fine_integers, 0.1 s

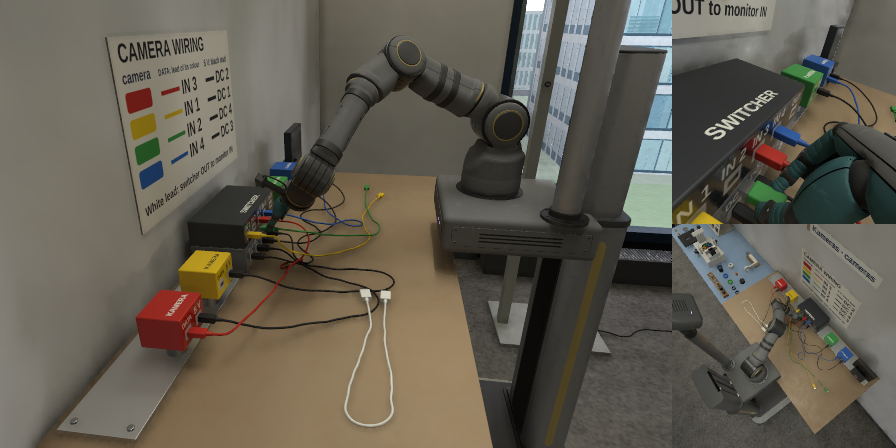R 536 183 90, 52 1 -86, 6 -100 2, 4, tips 14 28 105, 13 52 105, 5 38 52. Base. Camera 272 1054 495, 13 -90 -41, -99 -14 1
53611,18308,8963,30211,1030,8421,408,1448,2815,10470,1311,5158,10491,548,3809,5205,0,0,0

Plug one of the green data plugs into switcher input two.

53816,18340,9110,30354,833,8428,0,1557,3928,10145,1482,4091,10125,545,3811,5197,20,5,0
